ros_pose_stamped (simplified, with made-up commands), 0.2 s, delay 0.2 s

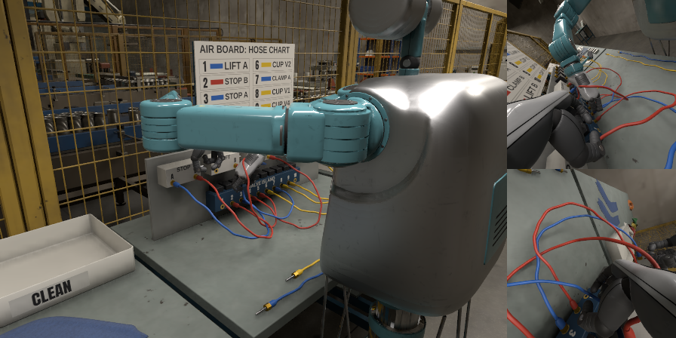R 535 -2 128, 42 -17 -89, 0 98 -18, 9, tips 17 30 106, 18 63 108, 7 44 75. L 530 140 218, 2 0 -100, 0 100 0, 8, tips 17 -30 107, 18 -64 108, 7 -43 74. Base. Camera -266 741 541, 68 -67 -30, -70 -71 0
right_pose: {position: {x: 0.5345, y: -0.0017, z: 0.1277}, orientation: {x: -0.018, y: 0.972, z: -0.091, w: 0.215}}
right_gripper: {position: 0.0088}
right_thumb: {thumb_x: 0.0174, thumb_y: 0.0296, thumb_z: 0.1064}
right_index: {index_x: 0.0176, index_y: 0.0632, index_z: 0.1081}
right_middle: {middle_x: 0.0066, middle_y: 0.0435, middle_z: 0.0745}
left_pose: {position: {x: 0.5296, y: 0.1402, z: 0.2176}, orientation: {x: 0.002, y: 1.000, z: 0.001, w: 0.010}}
left_gripper: {position: 0.0080}
left_thumb: {thumb_x: 0.0174, thumb_y: -0.0304, thumb_z: 0.1066}
left_index: {index_x: 0.0176, index_y: -0.0635, index_z: 0.1082}
left_middle: {middle_x: 0.0066, middle_y: -0.0432, middle_z: 0.0737}
base: {forward: 0.0000, left: 0.0000, turn_left: 0.000}

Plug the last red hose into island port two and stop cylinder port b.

right_pose: {position: {x: 0.5068, y: -0.0175, z: 0.2210}, orientation: {x: 0.014, y: 0.974, z: -0.091, w: 0.209}}
right_gripper: {position: 0.0057}
right_thumb: {thumb_x: 0.0174, thumb_y: 0.0317, thumb_z: 0.1060}
right_index: {index_x: 0.0177, index_y: 0.0617, index_z: 0.1074}
right_middle: {middle_x: 0.0066, middle_y: 0.0437, middle_z: 0.0737}
left_pose: {position: {x: 0.5026, y: 0.1500, z: 0.2350}, orientation: {x: -0.025, y: 1.000, z: -0.001, w: 0.008}}
left_gripper: {position: 0.0066}
left_thumb: {thumb_x: 0.0174, thumb_y: -0.0315, thumb_z: 0.1066}
left_index: {index_x: 0.0175, index_y: -0.0627, index_z: 0.1080}
left_middle: {middle_x: 0.0066, middle_y: -0.0433, middle_z: 0.0740}
